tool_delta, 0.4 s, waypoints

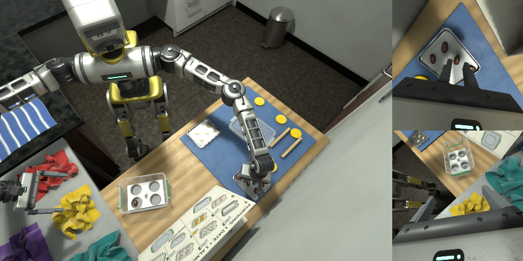R -483 761 144, 70 71 11, 16 0 -99, 110. L 223 907 217, -1 100 -5, -97 0 23, 26. Base. Camera 960, -1 89 45, 100 1 0

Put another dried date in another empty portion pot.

R500500500 L499498525 B500500500
